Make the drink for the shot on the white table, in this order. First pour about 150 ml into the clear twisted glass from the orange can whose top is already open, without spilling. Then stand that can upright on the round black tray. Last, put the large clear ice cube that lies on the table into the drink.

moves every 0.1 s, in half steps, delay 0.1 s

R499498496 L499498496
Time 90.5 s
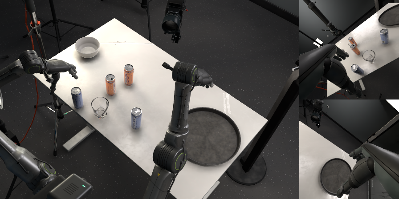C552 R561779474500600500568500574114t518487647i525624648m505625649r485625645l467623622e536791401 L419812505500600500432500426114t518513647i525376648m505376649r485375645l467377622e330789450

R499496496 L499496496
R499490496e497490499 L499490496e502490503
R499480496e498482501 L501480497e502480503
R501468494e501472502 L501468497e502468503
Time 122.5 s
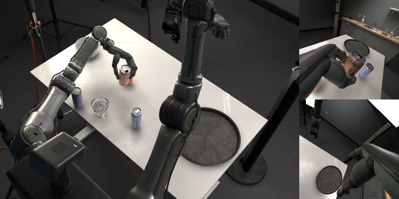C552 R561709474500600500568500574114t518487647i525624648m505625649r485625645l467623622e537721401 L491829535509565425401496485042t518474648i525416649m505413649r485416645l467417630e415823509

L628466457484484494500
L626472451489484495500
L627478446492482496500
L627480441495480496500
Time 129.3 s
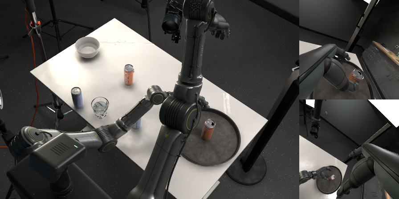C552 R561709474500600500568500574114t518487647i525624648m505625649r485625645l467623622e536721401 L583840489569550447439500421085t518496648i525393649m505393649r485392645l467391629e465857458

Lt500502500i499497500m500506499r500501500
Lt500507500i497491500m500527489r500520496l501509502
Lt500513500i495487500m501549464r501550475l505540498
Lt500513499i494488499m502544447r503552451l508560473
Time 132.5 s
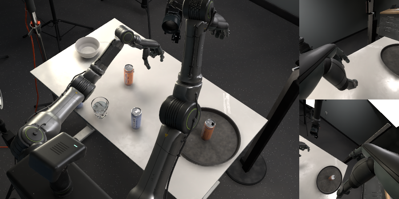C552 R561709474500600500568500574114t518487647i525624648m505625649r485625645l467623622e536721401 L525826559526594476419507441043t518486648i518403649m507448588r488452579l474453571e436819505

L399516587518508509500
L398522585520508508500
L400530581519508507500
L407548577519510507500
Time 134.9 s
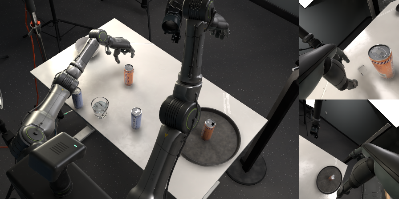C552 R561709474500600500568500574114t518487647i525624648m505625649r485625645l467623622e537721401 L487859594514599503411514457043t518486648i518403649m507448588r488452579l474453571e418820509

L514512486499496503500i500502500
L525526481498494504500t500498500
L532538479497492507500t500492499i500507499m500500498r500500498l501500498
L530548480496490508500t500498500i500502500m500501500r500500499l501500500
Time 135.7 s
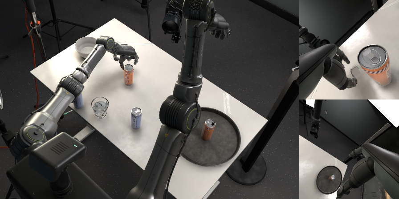C552 R561709474500600500568500574114t518487647i525624648m505625649r485625645l467623622e537721401 L494870591509600500413507451033t518480648i518410649m507448588r488452578l475453570e424824507

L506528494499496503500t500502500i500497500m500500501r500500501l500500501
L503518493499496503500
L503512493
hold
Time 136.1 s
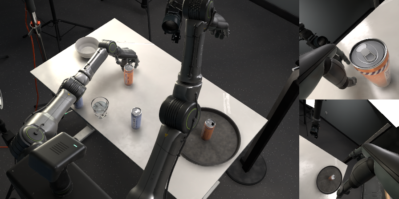C552 R561709474500600500568500574114t518487647i525624648m505625649r485625645l467623622e537721401 L495876590507600499415506448032t518479648i518410649m507448588r488452578l475454571e426825506

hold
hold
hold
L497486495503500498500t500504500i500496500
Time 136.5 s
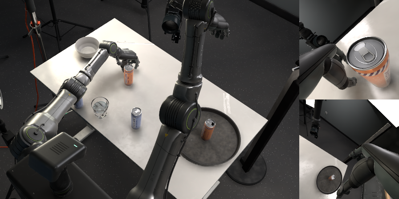C552 R561709474500600500568500574114t518487647i525624648m505625649r485625645l467623622e537721401 L495877590506600499415505448033t518479648i518409649m507448588r488452579l475453571e427826505

L493474497505500497500t500507500i500493500
L486458504509500496500
L480444513513500494500
L472438523514500493500
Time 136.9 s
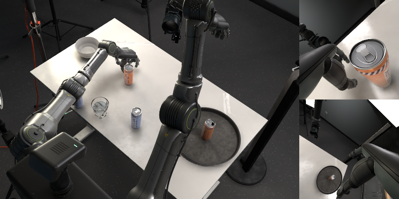C552 R561709474500600500568500574114t518487647i525624648m505625649r485625645l467623622e537721401 L494874591508600502415507448041t518485648i518403649m507448588r488452579l475453571e424827505

L468438531516500492500
L462446540516500492500
L463454542514500493500
L463464542513500494500
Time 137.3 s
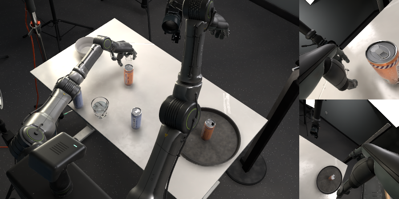C552 R561709474500600500568500574114t518487647i525624648m505625649r485625645l467623622e537721401 L489864597512599511415516449043t518486648i518403649m507448588r488452579l475453571e418826507

L470472534511500495500
L476480526
L483484518505500497500
hold
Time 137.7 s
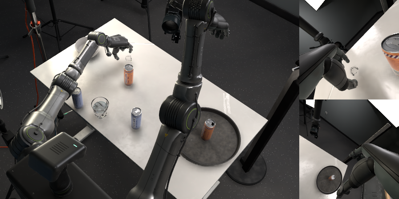C552 R561709474500600500568500574114t518487647i525624648m505625649r485625645l467623622e537721401 L484860604515597517416521450043t518486648i518403649m507448588r488452579l475453571e416822509

hold
hold
hold
L501496497499494498500
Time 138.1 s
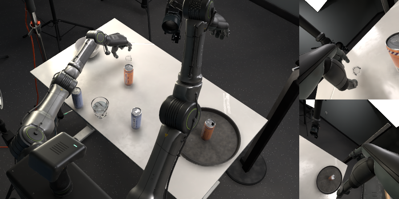C552 R561709474500600500568500574114t518487647i525624648m505625649r485625645l467623622e537721401 L483859606516597518416523451043t518486648i518403649m507448588r488452579l475453571e416820510

L502496499498488497500
L506496501494478494500
L507498503490470492500
L509498506488462489500
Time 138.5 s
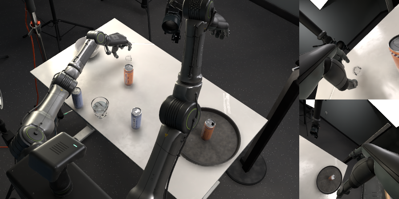C552 R561709474500600500568500574114t518487647i525624648m505625649r485625645l467623622e537721401 L483859606516597517419523445043t518486648i518403649m507448588r488452579l475453571e416821509

L510498508488458489500
L510500508487458487500
L509498506487458487500
L509500506488456486500
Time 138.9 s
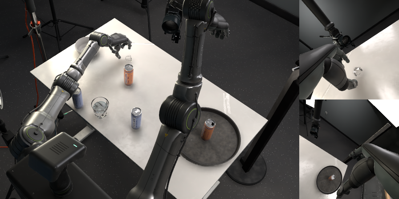C552 R561709474500600500568500574114t518487647i525624648m505625649r485625645l467623622e537721401 L485859608519597513436523427043t518486648i518403649m507448588r488452579l475453571e418823508

L509500506488456486500
L509502506488456486500
L508500504488456486500
L508502504489456488500
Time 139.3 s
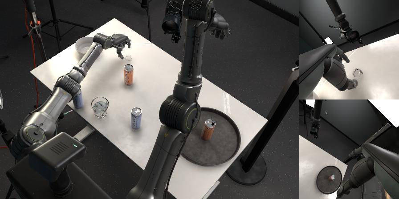C552 R561709474500600500568500574114t518487647i525624648m505625649r485625645l467623622e537721401 L487860610524596511458521412043t518486648i518403649m507448588r488452579l475453571e420824507

L507504503489456488500
L507506503488456486500
L506508501490456485500
L504510502490456485500
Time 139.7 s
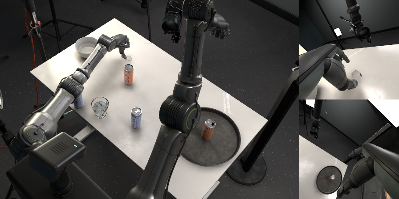C552 R561709474500600500568500574114t518487647i525624648m505625649r485625645l467623622e537721401 L488861611529595511483516403043t518486648i518403649m507448588r488452579l475453571e424825506

L504516502491456487500
L504526502491458487500
L503538501494460487500t500497500i500502500
L504548499496472491500t500495500i500503500
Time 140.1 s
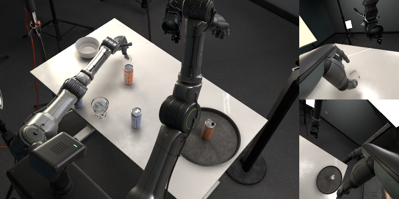C552 R561709474500600500568500574114t518487647i525624648m505625649r485625645l467623622e537721401 L489864613534593513510510401043t518486648i518403649m507448588r488452579l475453571e428826505

L503554498499484496500t500491500i500507500m500500498r500500498l500500498
L503546498t500499500i500502500m500500501r499500500l501500500
L502536496t500497500i500503500m500501500
L502522496t500502500i499500500m500500501r500500501l500500501
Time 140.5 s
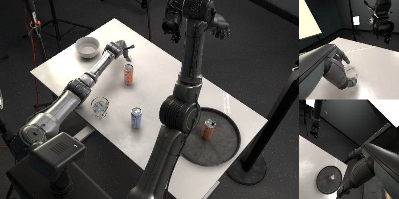C552 R561709474500600500568500574114t518487647i525624648m505625649r485625645l467623622e537721401 L490873614536592516523508403034t518479648i518408649m507448587r488452578l475453570e432826504

L499514496
Li500499500
hold
hold
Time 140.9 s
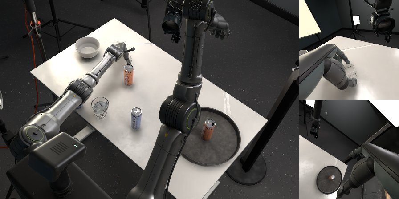C552 R561709474500600500568500574114t518487647i525624648m505625649r485625645l467623622e537721401 L491877614536592516523508403035t518481648i518408649m507448588r488452579l474454571e434825503

hold
hold
L497494492
L496494491
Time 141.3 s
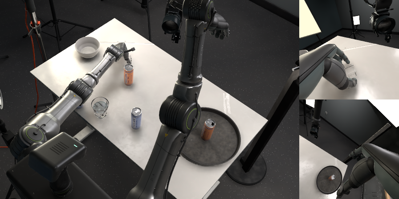C552 R561709474500600500568500574114t518487647i525624648m505625649r485625645l467623622e537721401 L491877614536592516523508403036t518481648i518407649m507448588r488452579l474454571e434825503

hold
hold
hold
hold
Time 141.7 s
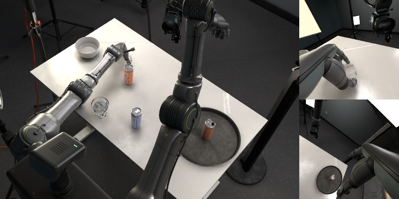C552 R561709474500600500568500574114t518487647i525624648m505625649r485625645l467623622e537721401 L491877614536592516523508403036t518481648i518407649m507448588r488452579l474454571e434826503

L498496494t500496500i500503500
Lt500495500i500505500
Lt500495500
Lt500496500i500504500
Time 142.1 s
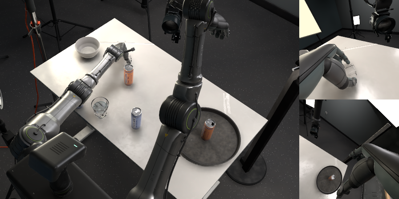C552 R561709474500600500568500574114t518487647i525624648m505625649r485625645l467623622e537721401 L490877614536592516523508403031t518478648i518410649m507448588r488452579l474454571e434826503

Lt500496500i500504500
Lt500496500i500504500
Lt500496500i500504500
Lt500496500i500504500
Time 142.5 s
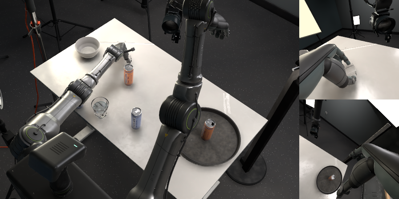C552 R561709474500600500568500574114t518487647i525624648m505625649r485625645l467623622e537721401 L490877614536592516523508403024t518473648i518415649m507448588r488452579l474454571e434826503

Lt500495500i500504500
Lt500495500i500504500
Lt500499500i499500500
Lt500496499i500504499m500500498r500500499l501500499
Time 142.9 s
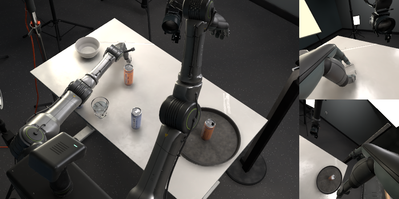C552 R561709474500600500568500574114t518487647i525624648m505625649r485625645l467623622e537721401 L490877614536592516523508403018t518469648i518418649m507448588r488452579l474454571e434826503

Li500505499m500500496r500500496l501500497
Lt500494499i500507499
Lm500500496r500500496l501500497
Lm500500496r500500497l500499497
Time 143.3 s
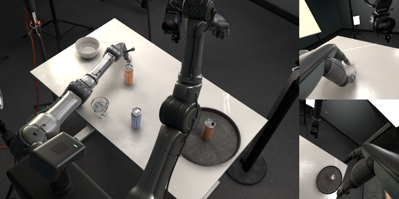C552 R561709474500600500568500574114t518487647i525624648m505625649r485625645l467623622e537721401 L490877614536592516523508403018t518469648i518419649m507448585r488452575l475453568e434826503

Li501505499m500500496r500499497
Lm500500497l500499498
hold
L498488494r500499498l500499499
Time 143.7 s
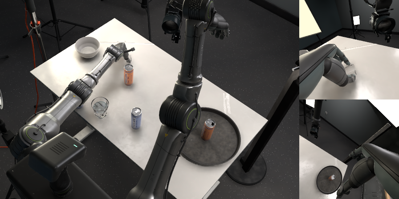C552 R561709474500600500568500574114t518487647i525624648m505625649r485625645l467623622e537721401 L490877614536592516523508403018t518469648i518419649m508448580r488452572l475452565e434826503

L498478494
L497458492498502501500
L494442487498508501500
L489430481498522504500
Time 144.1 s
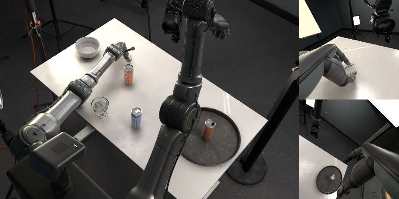C552 R561709474500600500568500574114t518487647i525624648m505625649r485625645l467623622e537721401 L490874614536592516523508403018t518469648i518419649m508448579r488451570l474451564e433826503

L484430472496534505500
L480434467494542506500
L477442462494546506500
L475450456496548508500
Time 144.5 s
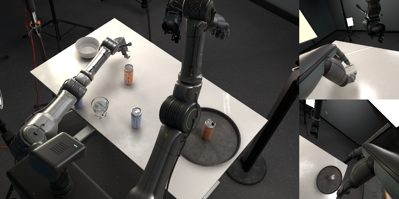C552 R561709474500600500568500574114t518487647i525624648m505625649r485625645l467623622e537721401 L488864610535593509507507401018t518469648i518419649m508448579r488451570l474451564e426827505

L475456452497548507500
L475460445499548506500
L473466439499550506500
L474468436501550504500
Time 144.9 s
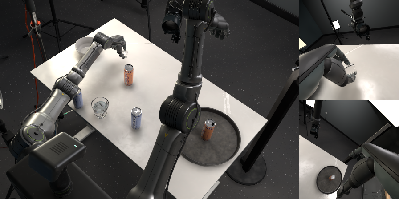C552 R561709474500600500568500574114t518487647i525624648m505625649r485625645l467623622e537721401 L484857603532595499481505402018t518469648i518419649m508448579r488451570l474451564e416827507

L473470434501550504500
L474474429501548504500
L474474426501548504500
L473478424502548503500
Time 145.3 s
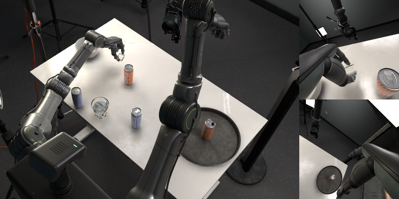C552 R561709474500600500568500574114t518487647i525624648m505625649r485625645l467623622e537721401 L479852592527596492454505411018t518469648i518419649m508448579r488451570l474451564e405829507

L473476424502550503500
L473478424502550503500
L475478423502548503500
L476480422503548505500
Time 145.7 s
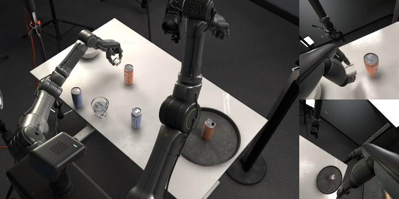C552 R561709474500600500568500574114t518487647i525624648m505625649r485625645l467623622e537721401 L475849580522597487432506427018t518469648i518419649m508448579r488451570l474451564e396830507

L478480421503548505500
L480482420502548503500
L480482420502548503500
L481484419502548503500
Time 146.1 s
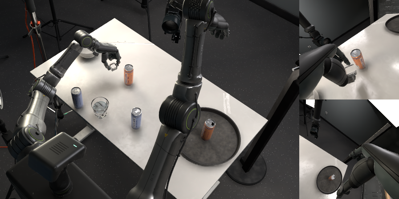C552 R561709474500600500568500574114t518487647i525624648m505625649r485625645l467623622e537721401 L471846567515598485414505448018t518469648i518419649m508448579r488451570l474451564e389830506

L483484420504548502500
L484486419504548502500
L484488419504548502500
L484488419502548503500
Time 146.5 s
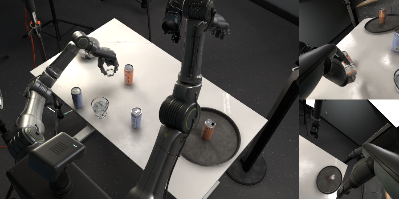C552 R561709474500600500568500574114t518487647i525624648m505625649r485625645l467623622e537721401 L467844554509598484404505474018t518469648i518419649m508448579r488451570l474451564e384830505

L484490419502548503500
L484492419502548503500
L484494419504548502500
L483494420503548501500
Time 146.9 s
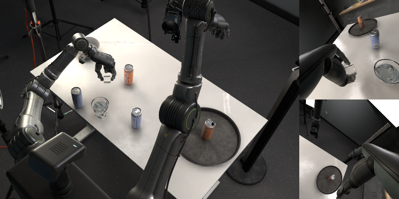C552 R561709474500600500568500574114t518487647i525624648m505625649r485625645l467623622e537721401 L464843541503599485400503501018t518469648i518419649m508448579r488451570l474451564e382831504

L483498420503548501500
L483502420503548501500
L484510422502548503500
L483518425501546502500
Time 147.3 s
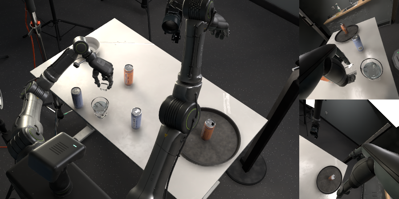C552 R561709474500600500568500574114t518487647i525624648m505625649r485625645l467623622e537721401 L461843528499599488404502528018t518469648i518419649m508448579r488451570l474451564e380833503

L485522431501542502500
L487522441501536502500
L489520452501528502500
L493516464500520500500
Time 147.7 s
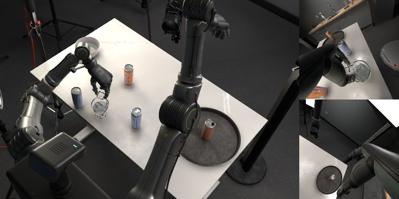C552 R561709474500600500568500574114t518487647i525624648m505625649r485625645l467623622e537721401 L458847517495599491414500551018t518469648i518419649m508448579r488451570l474451564e381837501

L495510474500514500500
hold
hold
L499498496
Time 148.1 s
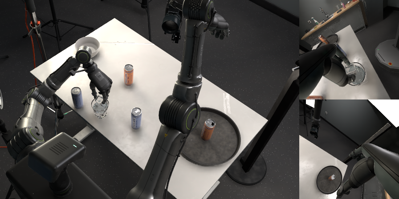C552 R561709474500600500568500574114t518487647i525624648m505625649r485625645l467623622e537721401 L457850513494599492419500559018t518469648i518419649m508448579r488451570l474451564e382840500

hold
hold
hold
L501498497
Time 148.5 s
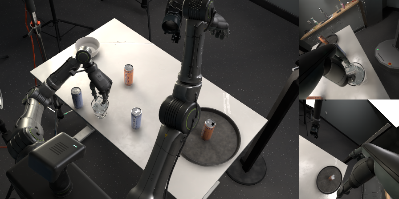C552 R561709474500600500568500574114t518487647i525624648m505625649r485625645l467623622e537721401 L457850512494599492420500559018t518469648i518419649m508448579r488451570l474451564e382840500

L502498499
L503500501
hold
hold
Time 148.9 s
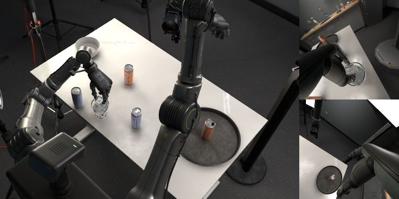C552 R561709474500600500568500574114t518487647i525624648m505625649r485625645l467623622e537721401 L457850513494599492420500559018t518469648i518419649m508448579r488451570l474451564e382840500

hold
L499500496
L499506496
L499516496
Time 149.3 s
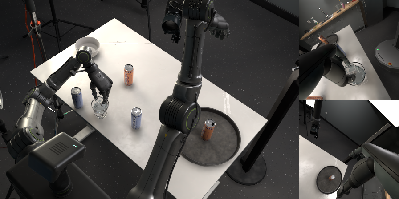C552 R561709474500600500568500574114t518487647i525624648m505625649r485625645l467623622e537721401 L457850513494599492420500559018t518469648i518419649m508448579r488451570l474451564e382840500

L499524496
L499528496
L501530497
L501526497
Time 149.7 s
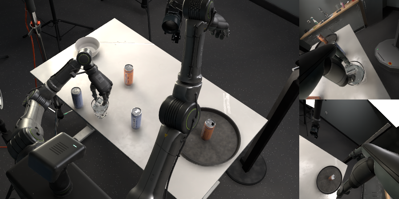C552 R561709474500600500568500574114t518487647i525624648m505625649r485625645l467623622e537721401 L457854513494599492420500559018t518469648i518419649m508448579r488451570l474451564e382843498

L501522497
L499516496
L499510496t501496499i501504499
Lt500499500i500501500
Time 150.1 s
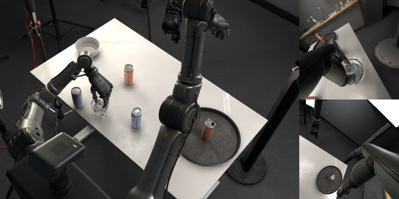C552 R561709474500600500568500574114t518487647i525624648m505625649r485625645l467623622e537721401 L457858513494599492420500559018t518469648i518419649m508448579r488451570l474451564e382845496

L501500497t500501500i500499500
hold
Lt500501500i500499500
Lt500501500i500499500
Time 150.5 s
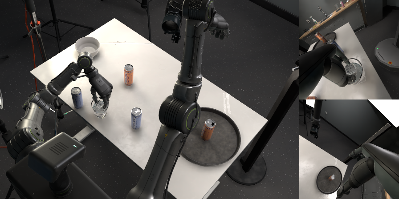C552 R561709474500600500568500574114t518487647i525624648m505625649r485625645l467623622e537721401 L457859513494599492420500559020t518470648i518417649m508448579r488451570l474451564e382846496

Lt500504500i500497500m500500501r500500501l500500501
Lt500503500i500498500m500500505r500502503l500500502
Lm500500506r500501505
Lm500500505r500501505l500500502
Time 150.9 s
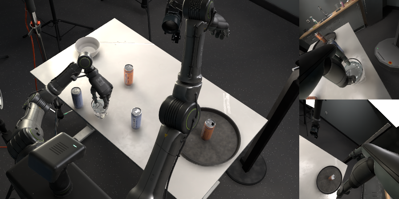C552 R561709474500600500568500574114t518487647i525624648m505625649r485625645l467623622e537721401 L457859513494599492420500559024t517473648i518415649m508448581r489452572l474451565e382846496

Lr500500502l500500502
Lr500500502
Li499500500l500501501
hold
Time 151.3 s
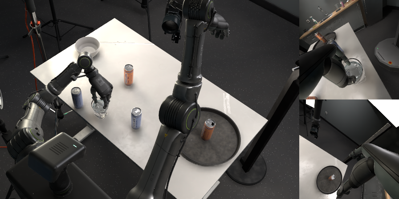C552 R561709474500600500568500574114t518487647i525624648m505625649r485625645l467623622e537721401 L457859513494599492420500559024t517473648i518415649m508448586r489452576l474451568e382846496

Ll501501501
Li500501500
hold
L499490496
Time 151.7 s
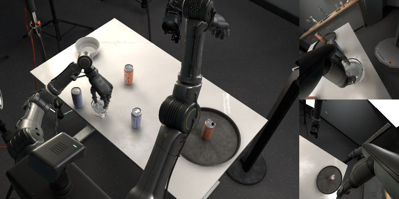C552 R561709474500600500568500574114t518487647i525624648m505625649r485625645l467623622e537721401 L457859513494599492420500559024t517473648i518415649m508448586r489452577l474453569e382846496

L499478496m500500501l500501501
L499454496m500500502r500500501
L502430492l500500502
L503410486
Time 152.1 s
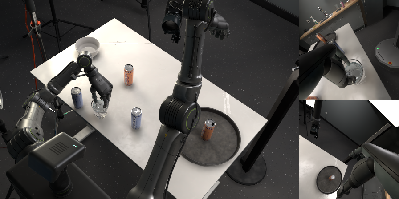C552 R561709474500600500568500574114t518487647i525624648m505625649r485625645l467623622e537721401 L457856513494599492419500559023t517473648i518416649m508449587r489452577l474453569e382844497

L504400478
L507404471t500502500i500497500
L508416468t500504500i500496500l501501500
L508436468t500502500i500498500
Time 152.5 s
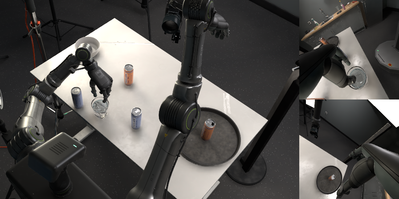C552 R561709474500600500568500574114t518487647i525624648m505625649r485625645l467623622e537721401 L458841510494599492419500559024t517474648i518415649m508448588r489452578l474453571e383836502

L505454475t501504500i500496500
L504470481t501505500i500495500
hold
hold
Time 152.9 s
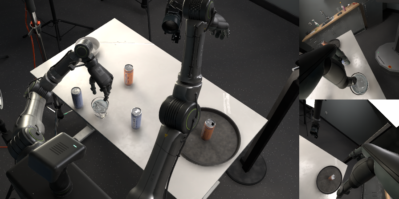C552 R561709474500600500568500574114t518487647i525624648m505625649r485625645l467623622e537721401 L459832506494599492420500559032t518479648i518409649m508448588r489452578l475454571e385831505

hold
hold
hold
hold
